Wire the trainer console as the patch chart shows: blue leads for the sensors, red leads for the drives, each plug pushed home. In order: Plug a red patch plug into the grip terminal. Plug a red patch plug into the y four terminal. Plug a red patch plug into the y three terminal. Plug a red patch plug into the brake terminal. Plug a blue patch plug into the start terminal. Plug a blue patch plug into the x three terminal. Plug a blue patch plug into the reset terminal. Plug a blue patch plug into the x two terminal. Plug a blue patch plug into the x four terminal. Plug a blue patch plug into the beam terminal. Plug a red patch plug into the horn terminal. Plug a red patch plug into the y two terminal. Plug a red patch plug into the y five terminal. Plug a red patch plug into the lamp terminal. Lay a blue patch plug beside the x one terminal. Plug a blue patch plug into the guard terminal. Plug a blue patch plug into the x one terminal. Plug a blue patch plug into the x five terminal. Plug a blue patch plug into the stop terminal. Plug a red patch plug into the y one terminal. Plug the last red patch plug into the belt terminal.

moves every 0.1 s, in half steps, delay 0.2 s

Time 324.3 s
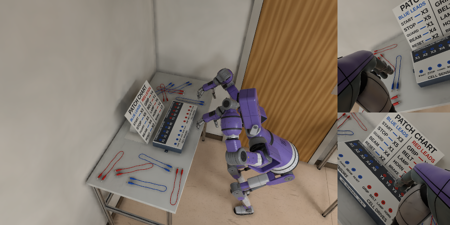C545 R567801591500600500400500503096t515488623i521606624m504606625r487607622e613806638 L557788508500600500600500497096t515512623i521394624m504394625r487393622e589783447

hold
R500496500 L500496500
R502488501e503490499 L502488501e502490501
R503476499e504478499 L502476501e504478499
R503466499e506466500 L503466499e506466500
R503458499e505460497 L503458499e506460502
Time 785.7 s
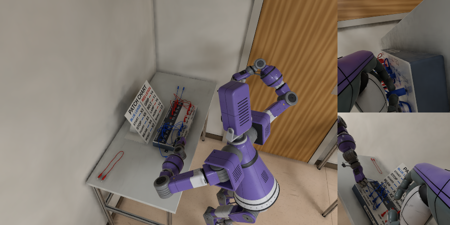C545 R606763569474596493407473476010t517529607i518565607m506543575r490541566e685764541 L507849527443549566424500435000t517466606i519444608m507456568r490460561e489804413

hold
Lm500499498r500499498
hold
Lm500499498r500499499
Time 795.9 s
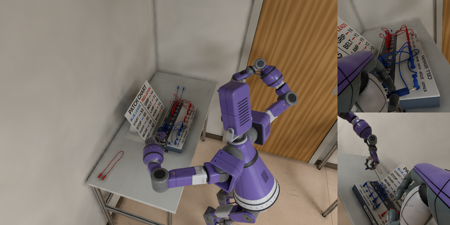C545 R606763569474596493407473476010t517529607i518565607m506543575r490541566e685764541 L492829510531594511495514401001t518466607i518444609m507455563r490458557e485778409

L494476542538542551500t500493497i501507496
L490496541535538552500t501492496i502508495e498520518
L488502542537536553500t501491496i502509495e499522516
L486502542538536555500t501490495i502509494
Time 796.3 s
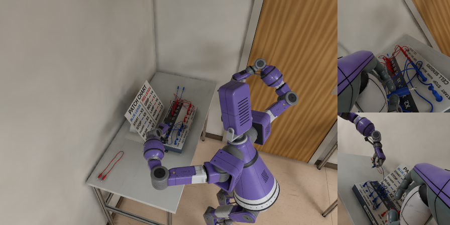C545 R606763570474596493407473476010t517529607i518565607m506543575r490541566e685764541 L490820519505595530460529413001t518466607i518444609m507455563r490457556e485778412

L485504539536532556500i502510494
L483508539537530559500
L481514538537528559500i500510494
L480522533536526561500e506548506
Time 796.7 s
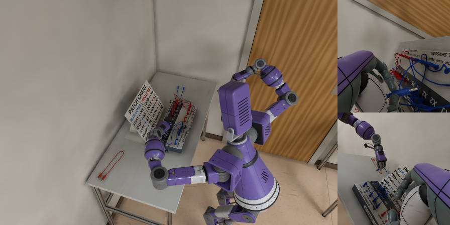C545 R606763569474596493407473476010t517529607i518565607m506543575r490541566e685764541 L486819529480581555430527434001t518466607i522444609m507455563r490457556e485784415

L482526530538524563500e509552505
L484532522531518553500
L489544515520510534500
L495550509509504518500t502490495i502508495
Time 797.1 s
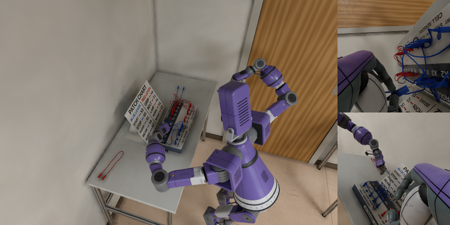C545 R606763570474596493407473476010t517529607i518565607m506543575r490541566e685764541 L481823536463551578412507453002t517466607i518444609m507455563r490457556e486794417

L499544504t502491495
L500528500t501494497i501505497
L501514498500500500500
Lm500500501r500501501
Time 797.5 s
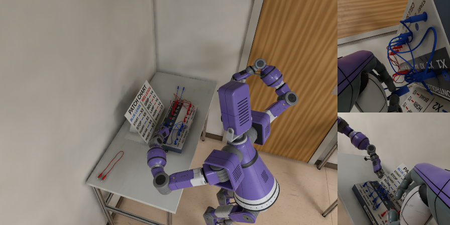C545 R606763570474596493407473476010t517529607i518565607m506543575r490541566e685764541 L480831538460542582410500456002t518466607i519444609m507455563r490457556e489803417

hold
hold
L499512502499500504500
L499524502497500509500
L501538504495500509500
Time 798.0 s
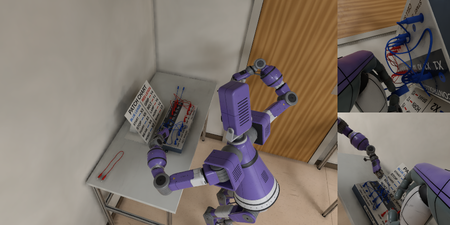C545 R606763570474596493407473476010t517529607i518565607m506543575r490541566e685764541 L480832538460542582410500456002t518466607i518444609m507455564r490458557e489804417

L499544504496500507500
L497542501e506512508
L498530499499500502500e505508504
L500514500e504506501
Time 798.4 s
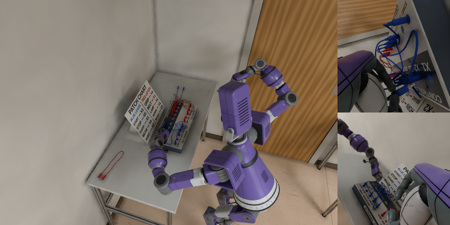C545 R606763570474596493407473476010t517529607i518565607m506543575r490541566e685764541 L480839539458542581410494457002t518466607i518444609m507455564r490458557e490806419

hold
hold
hold
hold
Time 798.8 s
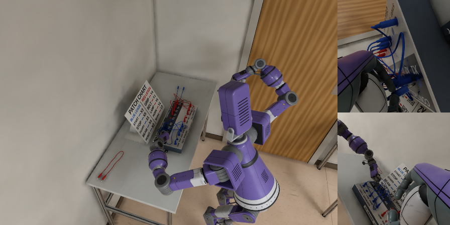C545 R606763570474596493407473476010t517529607i518565607m506543575r490541566e685764541 L480843539458542580410493457002t518466607i518444609m507455564r490458557e490808419

L500502500
L500504500
L502508501
L503510499
L503510497
L502508494
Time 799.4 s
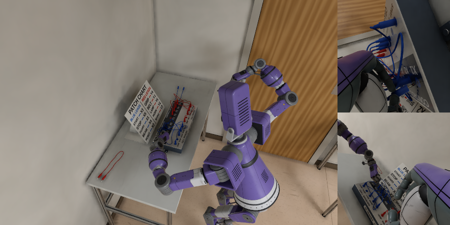C545 R606763570474596493407473476010t517529607i518565607m506543575r490541566e685764541 L480844539458542580410493457002t518466607i518444609m507455564r490458557e491808419

L503510492t502493496
L503510491t502492495i501507496
Lt502491495m500500499r500499499
L501506496t501491496i502509495
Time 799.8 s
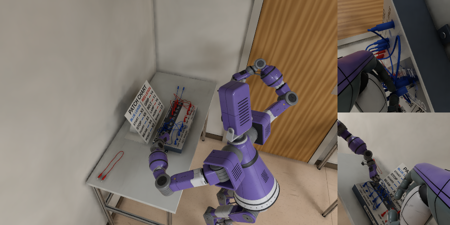C545 R606763569474596493407473476010t517529607i518565607m506543575r490541566e685764541 L480845538458542580410493456002t517466607i518444609m507455564r490458557e491809419

Lt500490495i502510494
Lt500489495
hold
hold
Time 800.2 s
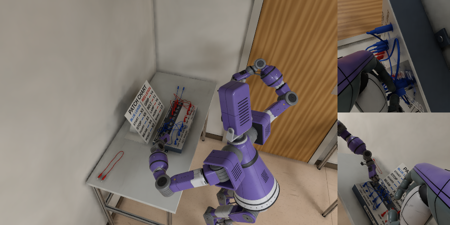C545 R606763569474596493407473476010t517529607i518565607m506543575r490541566e685764541 L481846537458542580410493457002t518466607i518444609m507455563r490457556e491809418

hold
L500496500
L500492500
hold
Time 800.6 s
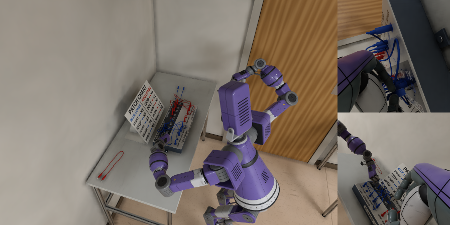C545 R606763569474596493407473476010t517529607i518565607m506543575r490541566e685764541 L481846537458542580410493457002t517466607i518444609m507455563r490457556e491809418

L499498502
L499506502
L500510500
L500510500
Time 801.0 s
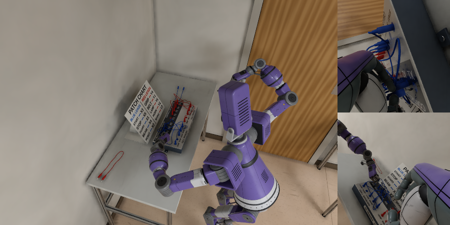C545 R606763569474596493407473476010t517529607i518565607m506543575r490541566e685764541 L481845537458542580410493457002t517466607i518444609m507455563r490457556e491809418

L500508500
L501510498
L498500499
hold
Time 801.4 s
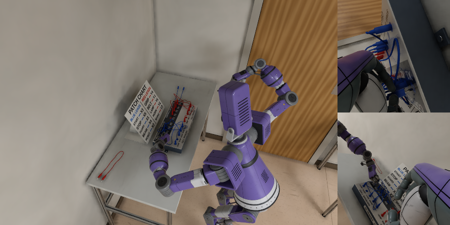C545 R606763569474596493407473476010t517529607i518565607m506543575r490541566e685764541 L481846537458542581410493457002t516466607i518444609m507455563r490457556e492810418

hold
hold
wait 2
L499500502
hold
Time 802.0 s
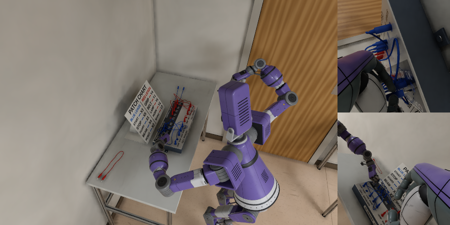C545 R606763569474596493407473476010t517529607i518565607m506543575r490541566e685764541 L481846537458542580410493457002t516466607i518444609m507455563r490457556e491810418

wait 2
L500498500
L500494500
L502494501501500498500
L502498501506500489500
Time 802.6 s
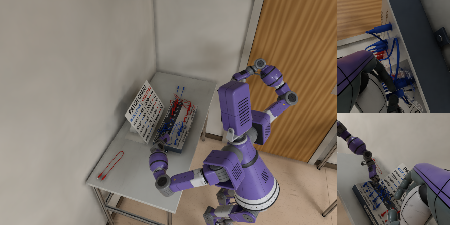C545 R606763569474596493407473476010t517529607i518565607m506543575r490541566e685764541 L480846537458542580410493457002t516466607i518444609m507455563r490457556e491810418

L503504503508500484500
L501512503
L500512500
L499512497
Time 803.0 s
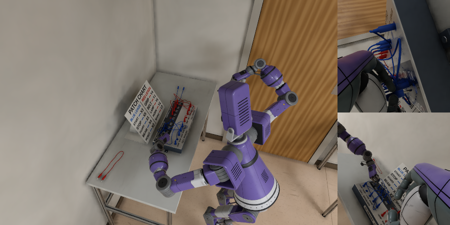C545 R606763569474596493407473476010t517529607i518565607m506543575r490541566e685764541 L481846538460542582410500456002t516466607i518444609m507455563r490457556e493812418

L499512496
L499500502500500500500
L499498504
hold
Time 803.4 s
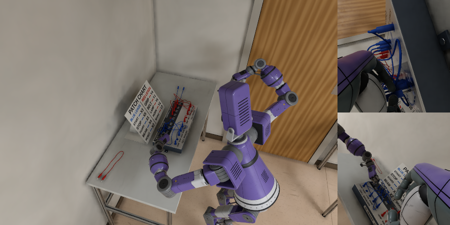C545 R606763569474596493407473476010t517529607i518565607m506543575r490541566e685764541 L481847538461542582410501456002t516466607i518444609m507455563r490457556e494814418

hold
hold
hold
L501502503
hold
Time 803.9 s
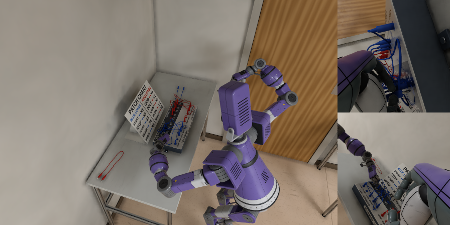C545 R606763569474596493407473476010t517529607i518565607m506543575r490541566e685764541 L481847538461542582410501456002t516466607i518444609m507455563r490457556e494814419

hold
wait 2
L500496500
L500490500
L499492496
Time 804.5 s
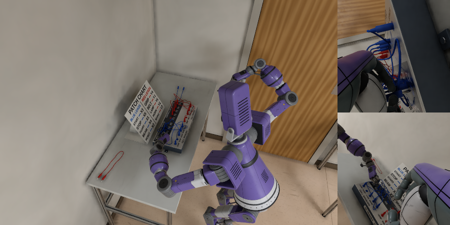C545 R606763569474596493407473476010t517529607i518565607m506543575r490541566e685764541 L481847538461542582410501456002t516466607i518444609m507455563r490457556e494814419

L499496491
L498502489
L498502489
L498504487
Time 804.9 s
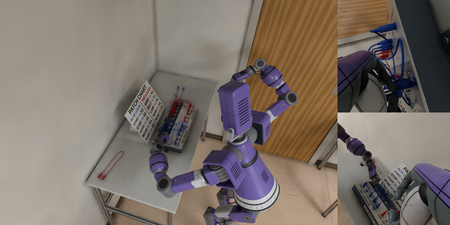C545 R606763570474596493407473476010t517529607i518565607m506543575r490541566e685764541 L481846538461542582410501456002t516466607i518444609m507455563r490457556e493814418

L498502489
L498506493
L498510499
L499512502
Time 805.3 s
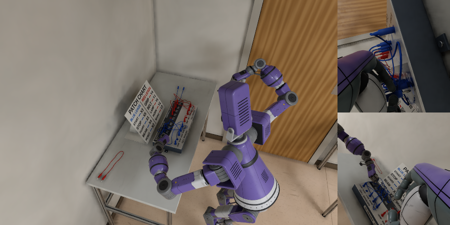C545 R606763569474596493407473476010t517529607i518565607m506543575r490541566e685764541 L481846535461542582410501456002t516466607i518444609m507455563r490457556e494814416

L501510504
L500510506
L500510506
L500508506
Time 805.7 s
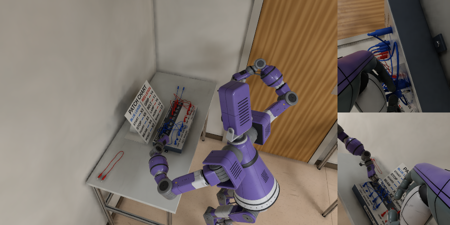C545 R606763569474596493407473476010t517529607i518565607m506543575r490541566e685764541 L480847535461541582410501456002t516466607i518444609m507455563r490457556e494815416

L501508503
hold
hold
L503512499t503488493i502512492
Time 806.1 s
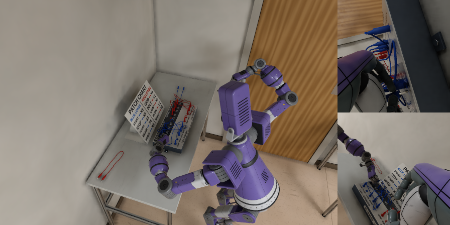C545 R606763570474596493407473476010t517529607i518565607m506543575r490541566e685764541 L480848537461541582410501456001t516466607i518444609m507455563r490457556e495816418

L502522501t504482490i504517489
L503528499t504481489i502517488
L500524500i501511493
L498518499t504486492i502512492
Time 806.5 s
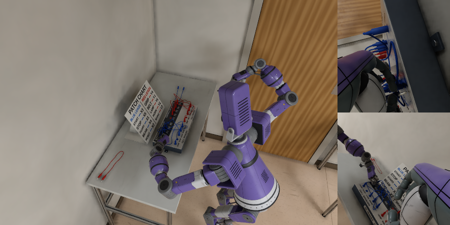C545 R606763569474596493407473476010t517529607i518565607m506543575r490541566e685764541 L481850537461542582410501456000t516460604i521451605m507455563r490457556e495817418

L500496500
Lt504485491i503513491
Li503514491
hold
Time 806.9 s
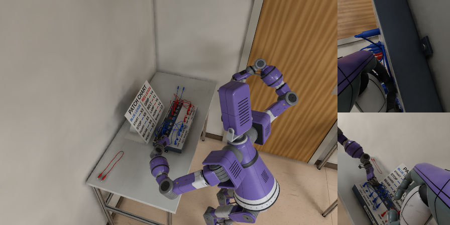C545 R606763569474596493407473476010t517529607i518565607m506543575r490541566e685764541 L481853536461542582410502456000t516460605i520450606m507455563r490457556e496819418

Lt504484491i503514490
R494502498 L502496501i503514489
R472510495499498497500 L500490500
R446522490495496496500 L498478499t504483490i503515489
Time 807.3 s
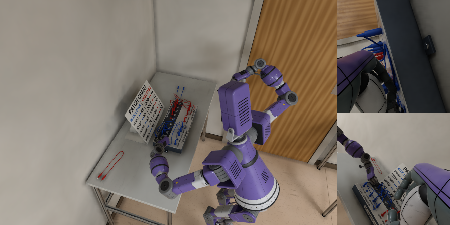C545 R606763569474596493407473476010t517529607i518565607m506543575r490541566e685764541 L481852537461542582410501456000t515459606i520451607m507455563r490457556e496818418

R417534484492492493500 L499460497
R396542482491490490500 L499440497t504484490i503514489
R391542480489488488500 L498434499t503492495i501506494m500501503r500501503e477458492
R393542479486488485500 L499430497498500499500t502505499i499493499m500502507r500501505e475450492
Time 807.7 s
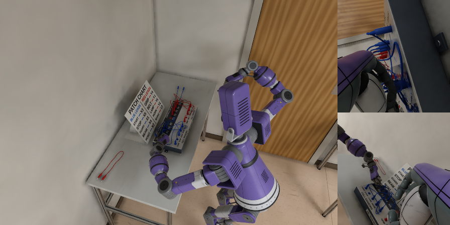C545 R593769567478597488407476473010t517529607i518565607m506543575r490541566e681765547 L481846536461542582410501456000t515459606i520450608m507455563r490457556e495816417

R393544481484486484500 L500410487493500496500t502512501i498485500m500500508r500503508e473432487
R388546481485486482500 L502390469485502489500m500500506r500502507e472414478
R387546479485486482500 L503396440472502482500t500509502i498491501m500500505
R388548477486486480500 L505412415462502476500t500503500r500500502
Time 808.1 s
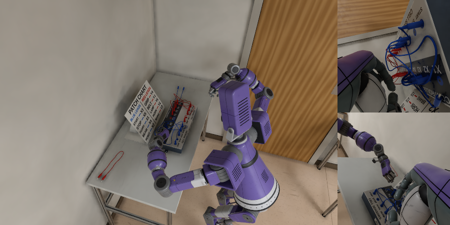C545 R572777563491597477407483466010t517529607i518565607m506543575r490541566e659776567 L480829534461545581410501456003t517466606i519440607m507456570r490459563e490805415

R385548478486486480500 L504418400455502472500
R386548481487488481500 L504426396448504466500
R387546483489488484500e376512498 L502434393445506464500
R392544482490490486500e386506489 L502436393445504462500
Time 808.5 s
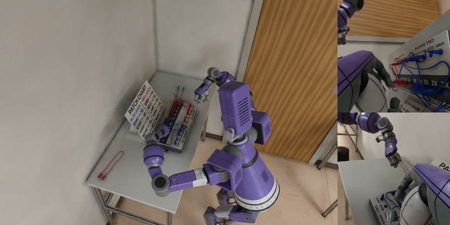C545 R549787558507594466409492459010t517529607i518565607m506543575r490541566e629786575 L482812516472570565410505456011t517471607i518435608m507456574r490460566e486788406

R403542482491492489500e398504482 L503438391447502463500
R413540483494496492500e412506479 L502438389450496462500
R427534486496498494500e431502481 L502442389453482463500
R447524488499498497500 L503442391463470466500
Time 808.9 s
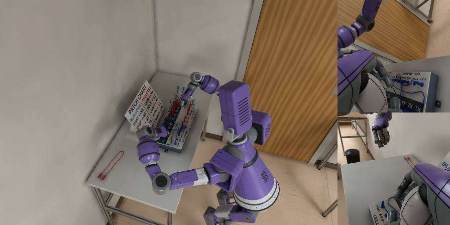C545 R528796554520590460412499453010t517529607i518565607m506543575r490541566e605787573 L483800493494593535412511455011t517471607i518435608m507456574r490460566e486777403

R472512495 L504444389476458471500
R492504497500500500500 L507446386489450477500
L508446382497442484500
L509446385503440491500
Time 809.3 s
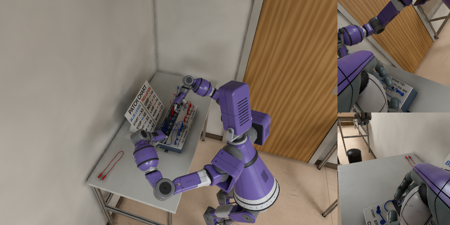C545 R519800552523589459413500452010t517529607i518565607m506543575r490541566e594788570 L484789470510598515429517432011t517471607i518435608m507456574r490460566e490772392

L512444384506438494500
L513442386508442496500
L513440388505446497500
L511442394505454497500e569516445
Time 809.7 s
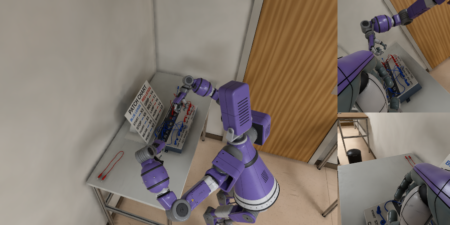C545 R519800552523588459412500452010t517529607i518565607m506543575r490541566e593788570 L486777446508597521465523409011t517471607i518435608m507456574r490460566e506773367

R499500502 L507452410503464499500
L503464429503476499500
L502476450501486498500
L501484466500494500500
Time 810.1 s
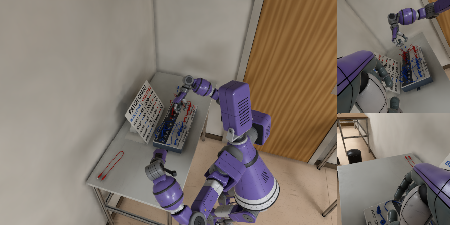C545 R519800552523588459412500452010t517529607i518565607m506543575r490541566e594788570 L488766426501596526494527404011t517471607i518435608m507456574r490460566e521776355

L501492484500498500500
hold
hold
hold
